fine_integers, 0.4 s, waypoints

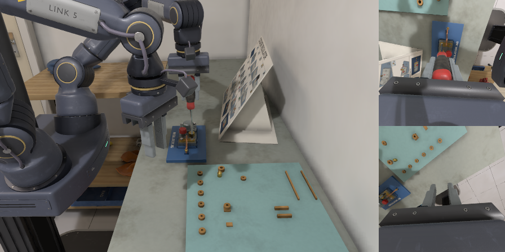R 408 -276 1046, 0 0 -100, -49 -87 0, 26. L 471 18 1035, 0 0 -100, -100 1 0, 29. Base. Camera 498 -761 1350, -4 88 -47, 100 2 -4
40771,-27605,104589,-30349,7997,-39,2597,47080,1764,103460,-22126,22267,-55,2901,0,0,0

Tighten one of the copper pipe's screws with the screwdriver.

40764,-27603,104604,-30348,7993,-45,2597,46938,1610,103501,-29937,9461,36,140,-4,4,0
